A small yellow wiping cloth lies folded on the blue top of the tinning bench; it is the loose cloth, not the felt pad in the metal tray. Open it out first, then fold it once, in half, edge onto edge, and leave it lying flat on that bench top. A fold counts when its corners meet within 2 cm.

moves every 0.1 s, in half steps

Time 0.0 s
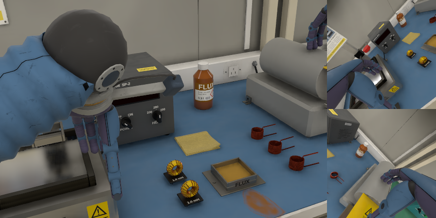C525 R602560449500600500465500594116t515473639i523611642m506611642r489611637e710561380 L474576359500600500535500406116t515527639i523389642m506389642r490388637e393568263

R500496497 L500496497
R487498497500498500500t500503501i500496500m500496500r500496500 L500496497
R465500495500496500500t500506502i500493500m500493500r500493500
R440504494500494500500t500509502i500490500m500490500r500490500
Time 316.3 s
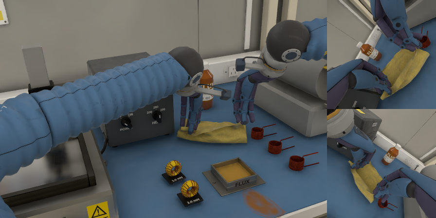C525 R546598438485598489480508598000t515540643i523547643m506544643r490542638e681538395 L513606446493599510477508403000t515472645i523460641m507461640r490458637e429554325

R499496502500502500500 L500496500
R506496518500506500500 L505496512502500501500
R512496536500512500500 L510494522504500501500
R514500546502518501500 L512498526506500502500e523502522
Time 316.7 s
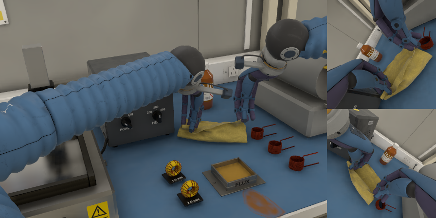C525 R547598442485598489485508599000t515540643i523547643m506544643r490542638e681538395 L515606449493599511477509403000t515472645i523460641m507461640r490458637e431554327

R511506546503522500500 L507502526506498502500e522502518
R511514543503524500500 L505504525506498502500
R511518540504522498500 L505506522504498501500
R512528533504520498500 L503514518504498501500
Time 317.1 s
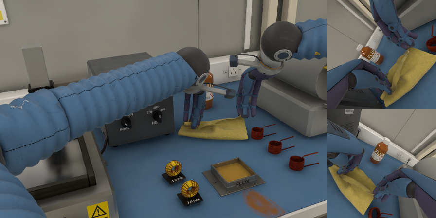C525 R550602452483598494501507600000t515540643i523547643m506544643r490542638e678539396 L516607455491599514478512403000t515472645i523460641m507461640r490458637e435554330

R508526528504518498500 L503512515506498502500
R505522522504518498500 L503510513506498502500
R503518515503514500500 L502508510504498501500
R502512507503508500500
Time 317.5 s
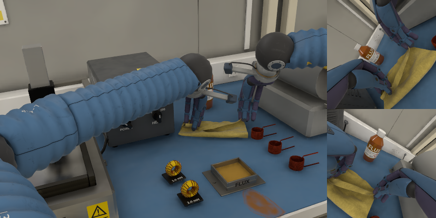C525 R552607458483599498514505599000t515540643i523547643m506544643r490542638e676542397 L517610458490598517479515403000t515472645i523460641m507461640r490458637e437557332

hold
R500496497
hold
hold
hold
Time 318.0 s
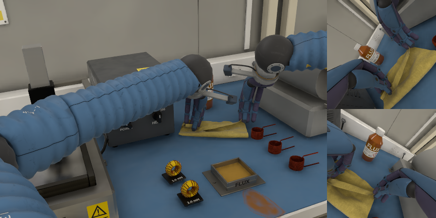C525 R552608458484599499515504599000t515540643i523547643m506544643r490542638e675542397 L517611458490598518479515403000t515472645i523460641m507461640r490458637e437557332

R502504501500506500500 L500500500
R502512504501512498500 L500502503502498501500
R501516506 L500504503
R501514506 L499504502
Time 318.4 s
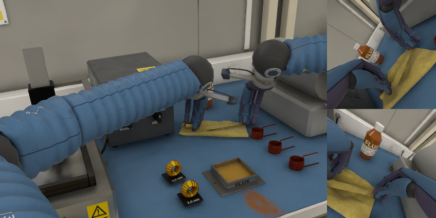C525 R553611460484599500520503598000t515540643i523547643m506544643r490542638e674543398 L517611459489598518480516403000t515472645i523460641m507461640r490458637e437557333

R500508503
R500500500 L498504499
hold
hold
Rt502525495 L499504502i496510495m499504498
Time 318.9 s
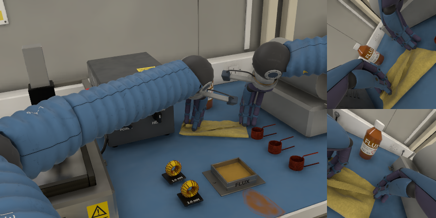C525 R553612460484599500520503598000t515540643i523547643m506544643r490542638e674544398 L517611460489598518480515403000t515472645i523460641m507461640r490458637e438558333

R499498502t501515498i498491495m500498497r500505500 L500504503t501484499i497504497m499499499r499496500
R499498504t500498501i499503498m500508500r500512500 L499504504t500495500i500492500m500488501r500491500
R501496506t500485501i500511499m500515502 L499504504t500503500i500483501m500487500r500485500
R501496506t500482501i499511499m500512501r500513500 L501502506t500507500i501483501m500485501r500488500
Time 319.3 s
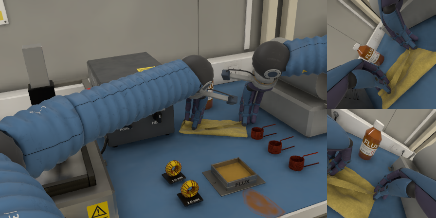C525 R553612461484599500520503598006t515533644i523554642m506554643r490553637e674544398 L517612461489598518480515403007t514470644i524448642m506449641r490446637e438558333

R501496506t500482501i500509500m500508500 L501500506t501509500i499488501m500489501r500492500
R500494503t500489500i500503500m500505499 L500498503t501508500i499496500m500494501
R499488502 L500494500
R498478499i500499500m500501499 L500484497t501505500
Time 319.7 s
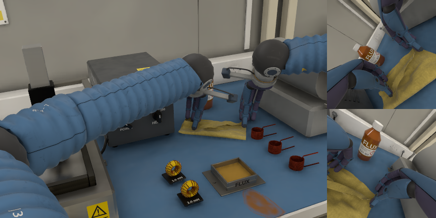C525 R553611463484599500520503598026t515519644i523559642m506560642r490560637e674544398 L517611462489598518480515403022t515478644i523441642m506441642r490441637e439558334

R498466493t500503500m500499500e493486499 L499472494e502488504
R497456487500498500500t500505500e497480500 L498462490t500499500e497482497
R498452480501494498500t500505500 L497462485501502498500t499497500e492486494
R499458476501484496500 L495468475498504499500
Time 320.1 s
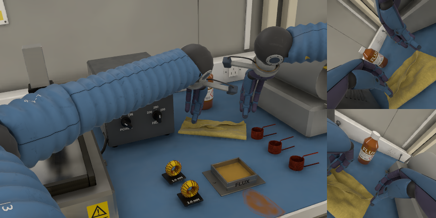C525 R553604461484599500518503598022t515523644i523559642m506559642r490560637e675539397 L517605461490598518479516403022t515478644i523441642m506441642r490441637e438554333

R500474469502476491500 L493478465495506496500t500498500
R500486466502470491500 L490484455494506495500
R500488466502468491500 L488488446491508495500
R503490466502470491500 L487492440491510495500
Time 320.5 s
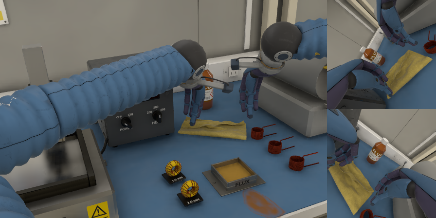C525 R553600453492600499495501600021t515524644i523559642m506559642r490560637e678537396 L515602450493599514474512404021t515476644i523441642m506441642r490441637e431552328

R503494466503470490500 L487496440492512494500e466504466
R503498466505470491500 L485504443491510492500e469506469
R501498467505470491500 L484506450491510492500
R503500466506470490500 L487508456492510494500
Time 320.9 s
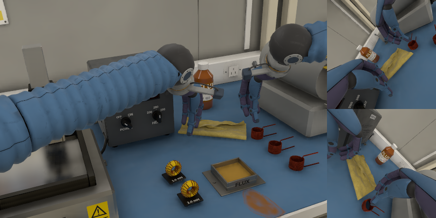C525 R555600446499600501473498596021t515524644i523559642m506559642r490560637e682536394 L513603438499600508467508406021t515476644i523441642m506441642r490441637e424553320

R503500466506470490500 L488506461494508495500
R503502466506472490500 L488506467495506496500
R504502470508474491500 L491504474497506497500
R501500480505484494500 L494500485
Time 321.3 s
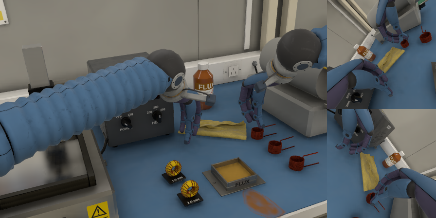C525 R555601441505600507455496589021t515524644i523559642m506559642r490560637e685535393 L511605432502600506463506407021t515476644i523441642m506441642r490441637e419555315

hold
hold
hold
hold
Lt518491500i502486503m500494503r500498501
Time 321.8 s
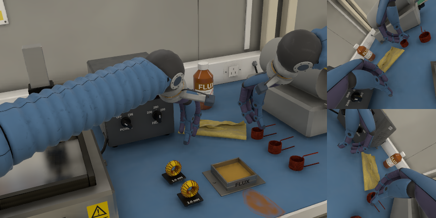C525 R555601440506600507453496588021t515524644i523559642m506559642r490560637e685535393 L511605432502600505463506407021t515476644i523441642m506441642r490441637e419555315

Lt548469490i504451501m500467509r499484505
Lt559445471i504418483m499424501r497452506
Lt539430452i502425473m498408481r494418488
Lt505436450i500455474m498431472r494420471
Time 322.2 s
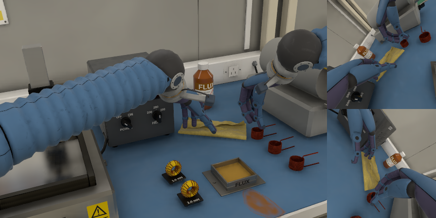C525 R555601440506600507453496588021t515524644i523559642m506559642r490560637e685535393 L511605432502600505463506407043t580422616i527361630m506366645r486389643e419555315

Lt487461469
Lt488485489i500491491m499487488r499487490
Lt494499502i501499499m500503503r500503503
Lt494509512i502509509m500563526r502536522
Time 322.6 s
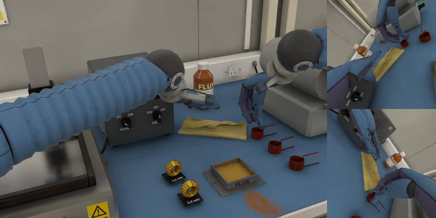C525 R555601440506600507453496588021t515524644i523559642m506559642r490560637e685535393 L511605432502600505463506407032t567384587i527342614m504333622r483344619e419555315

Lt486516518i502528522m501625500r506601511
Lt475521517i502533523m501621445r508622458
Lt476517509i501525515m500567425r506584426
Lt484511504i500514507r503524436
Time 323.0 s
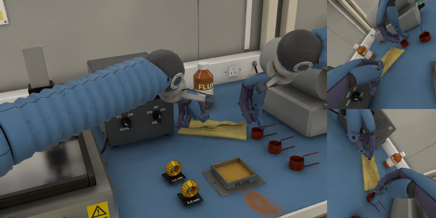C525 R555601440506600507453496588021t515524644i523559642m506559642r490560637e685535393 L511605432502600505463506407000t543405606i530376640m505470587r491473589e419555315

Lt494505502
Lt497502502m500499492r500498491
Ri500501500 Lt498501501
Rt518509500i502514503m500506503r500501500 Lt498500499
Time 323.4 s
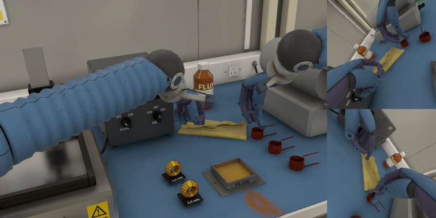C525 R555601440506600507453496588021t515524644i523559642m506559642r490560637e685535393 L511605432502600505463506407000t535410609i529382642m505470569r491471562e419555315

Rt548531490i504544503m500533509r499516505 Lt499500498
Rt559555471i504578486m500576501r497548506
Rt539570452i502580469m498591481r494582488
Rt505564450i500550472m498569472r493580472
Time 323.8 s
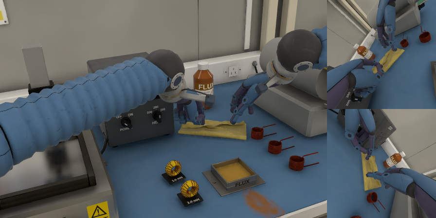C525 R555601440506600507453496588042t579578616i527637631m506634645r487611643e685535393 L511605432502600505463506407000t534410607i529382642m505470568r491471561e419555315

Rt487539469i499518486r495549472
Rt488515489i500507492m500513488r499512491
Rt494501502i501500500m500496503r500497503
Rt494492512i502486512m500437526r502469519
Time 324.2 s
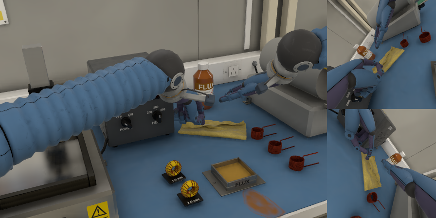C525 R555601440506600507453496588031t567616587i527658614m504667623r482656620e685535393 L511605432502600505463506407000t534410607i529382642m505470568r491471561e419555315

Rt486484518i503475521m500376500r506404513
Rt475479517i502471520m501380445r509377463
Rt475483509m502432425r507414422
Rt484491502i500488506
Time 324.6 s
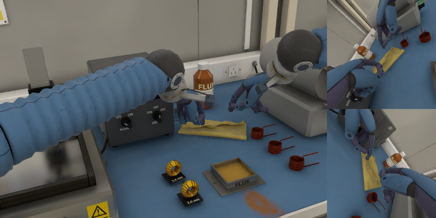C525 R555601440506600507453496588000t543595606i530627638m506530587r491527591e685535393 L511605432502600505463506407000t534410607i529382642m505470568r491471561e419555315

Rt494494502i500492504m500499486
Rt497497502i500494503m500501493r500501494
R498496499500496500500t498499501m500502494 L501500498501500498500
R491498505500486497500t499500500 L500514503508498496500
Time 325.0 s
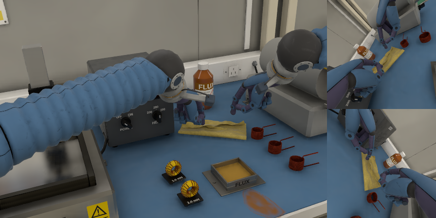C525 R555601440506600507453496588000t536590608i530619642m505529570r492529562e685535393 L511605432502600505463506407000t534410607i529382642m505470568r491471561e419555315

R481502510499474494500t500500499e481498507 L502530507515496494500
R476504514499468494500e481498507 L501542508516496493500e496540492
R476504514499466494500 L502544507515496494500
R477500515499466494500 L502530504511496496500
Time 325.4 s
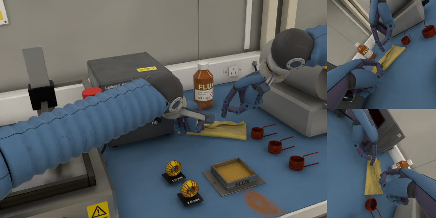C525 R551602443509599508434499575000t535590607i530618642m505531567r492528561e683534394 L511613435506598516466517408000t534410607i529382642m505470568r491471561e418562312

R478506510498466496500 L501528498
R478508510498468496500 L498518499
R480510512499474494500 L498514499
R486516507500484497500 Li500503501
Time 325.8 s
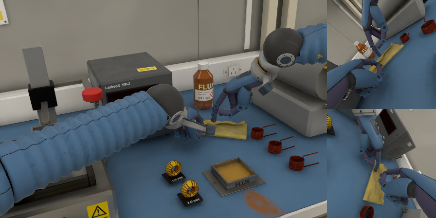C525 R547605446511599509419503558000t535590607i530618642m505531567r492528561e678536396 L511617435507598519467520408000t534410607i530377640m505470568r491471561e417566311

R493520502 Li500505502
R497524500 L500506497i499507503
R497522500500500500500 Li499508503
R493512505 Li499509503
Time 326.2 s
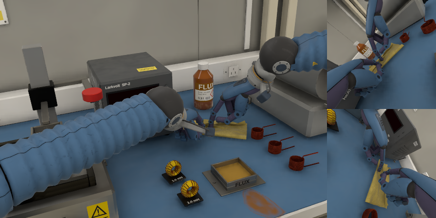C525 R546610447511599509417504556000t535590607i530618642m505531567r492528561e677539396 L511618435508598520467521408000t534410607i530377640m505470568r491471561e417567311

R488502508 Li499510503
R487498510 Li499511504
R487498510 Li499511504
R488496511 Li499512505
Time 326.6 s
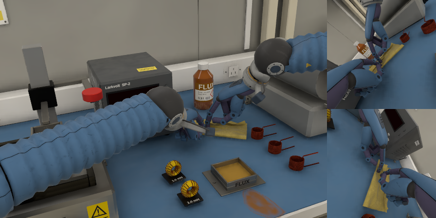C525 R543611449511599509417504556000t535590607i530618642m505531567r492528561e674539397 L512618435508598520467522408000t534410607i530378640m505470568r491471561e417567311

R487496510 Li499513505
R487498510 Li499514505
R485498511e476498506
R487498510 Li499514504
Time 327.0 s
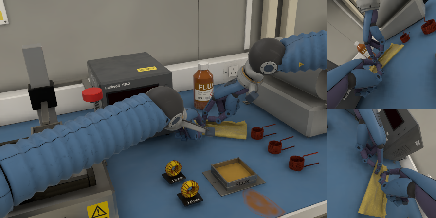C525 R540612452511599509417504556000t535590607i530618642m505531567r492528561e671539398 L512618436508598520467522408000t534410607i530379641m505470568r491471561e417567311

R485496508 Li499515505
R485496508
R485496508
R485496508 Li499514504
